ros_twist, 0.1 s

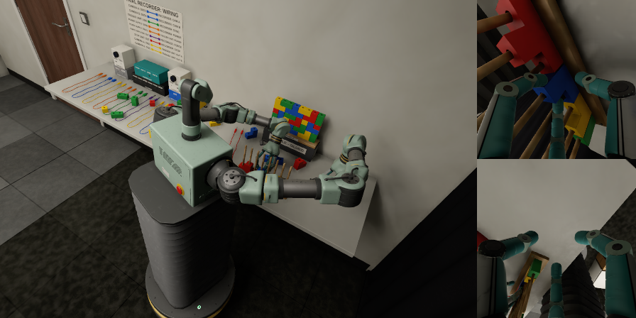R 548 -367 189, 0 0 -100, -96 -28 0, 60, tips 0 -38 147, 33 19 146, -33 19 146. L 449 -34 70, -56 -17 -81, 77 24 -59, 43, tips 0 38 146, 23 -10 147, -23 -10 147. Base. Camera -382 -625 1069, 53 50 -69, 75 -66 10

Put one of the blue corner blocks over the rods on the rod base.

right_twist: {linear: {x: 0.000, y: 0.000, z: 0.000}, angular: {x: 0.00, y: 0.00, z: 0.00}}
right_gripper: {position: 0.060}
right_thumb: {thumb_x: 0.000, thumb_y: 0.000, thumb_z: 0.000}
right_index: {index_x: 0.000, index_y: 0.000, index_z: 0.000}
right_middle: {middle_x: 0.000, middle_y: 0.000, middle_z: 0.000}
left_twist: {linear: {x: 0.017, y: 0.004, z: 0.007}, angular: {x: 0.00, y: 0.00, z: 0.00}}
left_gripper: {position: 0.048}
left_thumb: {thumb_x: 0.000, thumb_y: 0.016, thumb_z: 0.000}
left_index: {index_x: 0.015, index_y: -0.006, index_z: 0.001}
left_middle: {middle_x: -0.015, middle_y: -0.006, middle_z: 0.001}
cmd_vel: {linear: {x: 0.000, y: 0.000}, angular: {z: 0.00}}
